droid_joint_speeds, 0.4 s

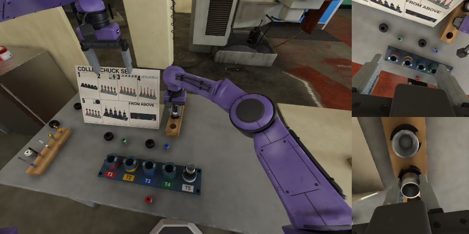R joints 103 -7 53 41 -25 -92 73, 622 3 948, 0 -1 -100, -10 -99 1, 31. L joints 153 12 24 68 15 -110 53, 548 202 1232, 0 0 -100, 0 -100 0, 94. Torso joints 756. Base. Head 0 49. Camera 129 -1 1470, 66 0 -75, 0 -100 0

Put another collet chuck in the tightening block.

[0.15, 0.00, 0.08, -0.05, 0.16, -0.25, 0.07, 0.78, 0.00, 0.00, 0.00, -0.01, 0.00, 0.00, 0.00, 0.00, 0.000, 0.000, 0.000, 0.000, 0.00, 0.00]
